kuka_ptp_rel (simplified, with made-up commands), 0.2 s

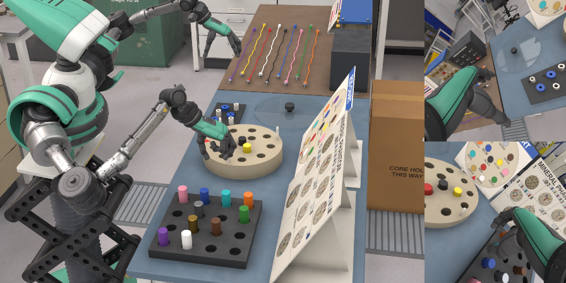R joints 77 50 -50 114 62 -87 37, 526 -150 135, 0 0 -100, 96 28 0, 36, tips 15 22 124, 23 72 126, 7 72 125, -10 40 66, -21 39 60. L joints 100 100 -68 116 85 -78 25, 429 445 181, 0 0 -100, -99 -13 0, 96, tips 15 12 123, 21 -106 124, 4 -106 125, -13 -107 122, -28 -104 102. Torso joints 231. Base. Camera 849 -1540 1039, -20 83 -52, 98 20 -5

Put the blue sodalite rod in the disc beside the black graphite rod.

R: PTP_REL {A1 -3.14, A2 7.55, A3 2.07, A4 4.00, A5 1.37, A6 2.30, A7 0.73}
R: GRIP(37.7)
R: SET_index({index_x 0.0, index_y 1.5, index_z 0.0})
L: PTP_REL {A1 -0.04, A2 -0.01, A3 -0.06, A4 -0.14, A5 0.02, A6 0.09, A7 -0.11}
